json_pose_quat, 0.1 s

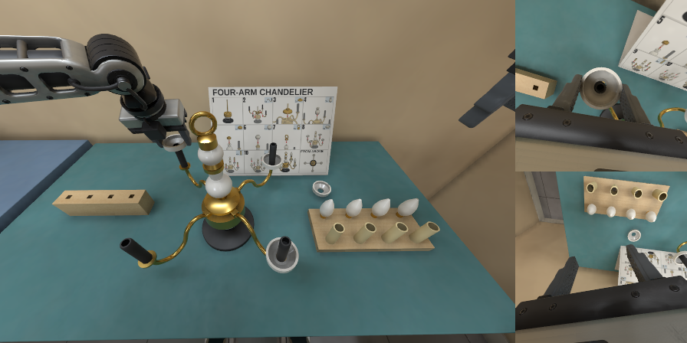R 363 -352 358, 20 -8 -98, -32 94 -14, 76. L 490 215 209, 38 5 -92, 12 -99 0, 58. Base. Head 0 46. Camera 121 0 476, 70 0 -72, 0 -100 0
{"right": {"position": [0.363, -0.352, 0.358], "rotation": [0.090, -0.166, 0.980, -0.058], "gripper": 0.076}, "left": {"position": [0.490, 0.215, 0.209], "rotation": [0.012, -0.979, -0.059, -0.196], "gripper": 0.058}, "base": [0.000, 0.000, 0.000], "head": [-0.001, 0.800]}

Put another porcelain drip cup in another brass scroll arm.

{"left": {"position": [0.490, 0.215, 0.201], "gripper": 0.048}, "head": [0.001, 0.797]}
